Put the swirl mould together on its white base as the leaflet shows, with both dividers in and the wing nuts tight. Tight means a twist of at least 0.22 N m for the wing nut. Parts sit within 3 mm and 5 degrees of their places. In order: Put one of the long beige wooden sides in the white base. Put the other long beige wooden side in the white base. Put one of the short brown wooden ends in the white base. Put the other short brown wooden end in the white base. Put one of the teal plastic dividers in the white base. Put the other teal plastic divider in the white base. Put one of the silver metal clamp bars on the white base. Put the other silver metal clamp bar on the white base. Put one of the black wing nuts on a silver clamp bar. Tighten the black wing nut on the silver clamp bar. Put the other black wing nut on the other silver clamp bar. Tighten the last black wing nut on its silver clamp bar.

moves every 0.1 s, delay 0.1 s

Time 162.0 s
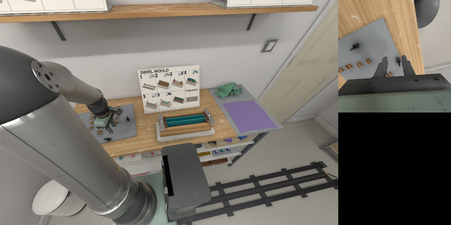C549 R420644340500600500498500400034e449526277 E400548

R475533495500494501500
R486536498500497501500
R496533499
R500528500
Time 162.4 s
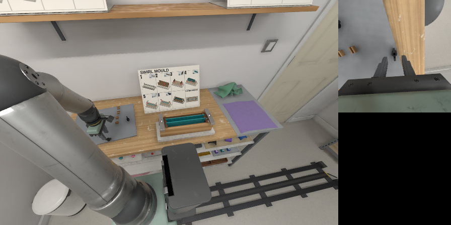C549 R409657338500600500508500400034e437531284 E400548

R500522500
R500514501
R500508501e492504503
R500504500e494502500
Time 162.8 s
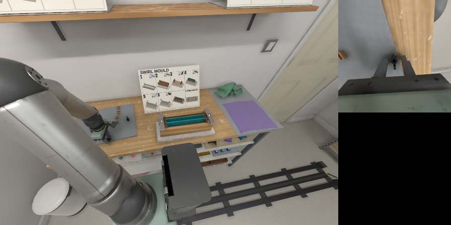C549 R409667338500600500508500400034e431535289 E400548

Re499501500
hold
hold
R500501500500500500494
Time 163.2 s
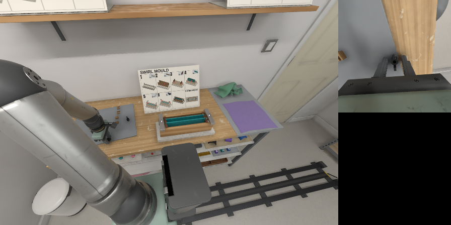C549 R408668338500600500508500400034e430535289 E400548

R500500501
hold
hold
hold
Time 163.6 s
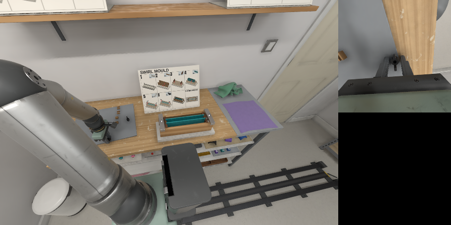C549 R408668338500600500508500400028e430535289 E400548

R500500500500500500472
hold
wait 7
R500499500
R500498500
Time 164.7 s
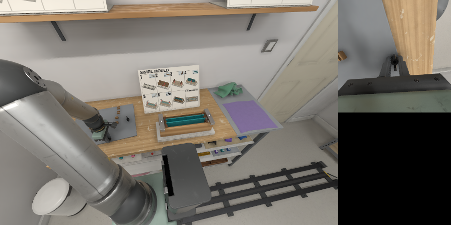C549 R409668338500600500508500400017e430535289 E400548

R500497500
R500496500
R500495501
R500495501
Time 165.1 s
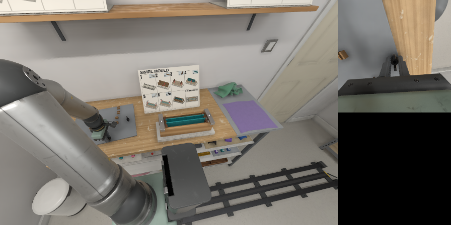C549 R409666338500600500508500400017e431535288 E400548

R499495500
R499494500
R499495500
hold
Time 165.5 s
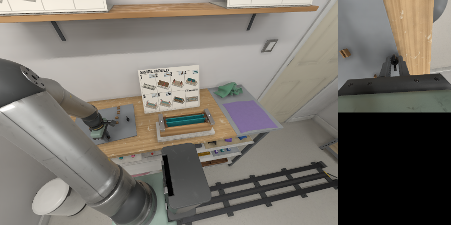C549 R408664338500600500509500400017e432534287 E400548

R500499500
hold
hold
hold
R500498500
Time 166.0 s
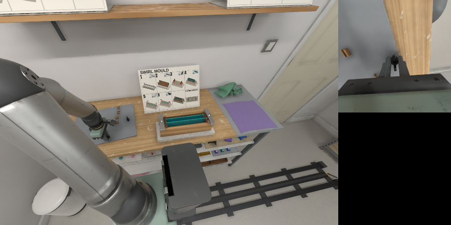C549 R408663338500600500508500400017e432534287 E400548

R500494500
R500488500
R500483500
R500477499
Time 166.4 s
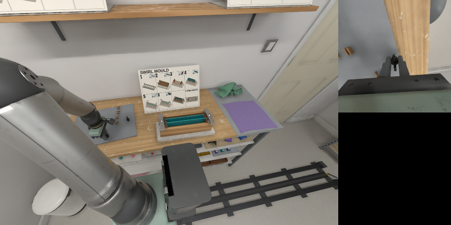C549 R408659338500600500508500400017e434532285 E400548

R500472499
R502466499
R504461500
R509459501
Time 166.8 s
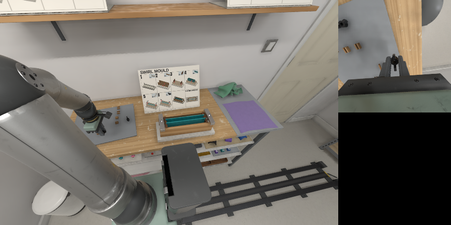C549 R409645338499600500508500400017e442528279 E400548

R516461503
R527470505
R536480506
R542490508
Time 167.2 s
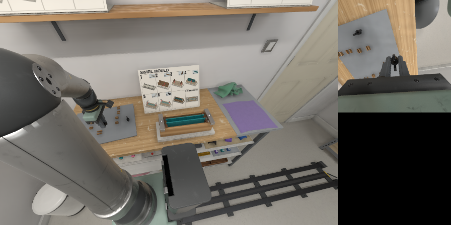C549 R418630339499600500508500400017e455524272 E400548

R543497509
R544500509
R545501508
R546499508
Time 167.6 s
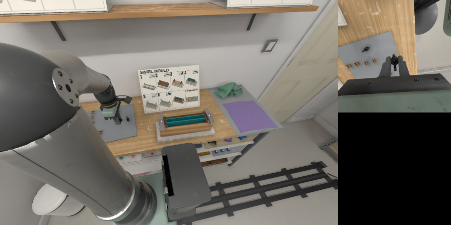C549 R438629343499600500508500400017e462523270 E400548

R546498508
R546498508
R545498509
R545500509
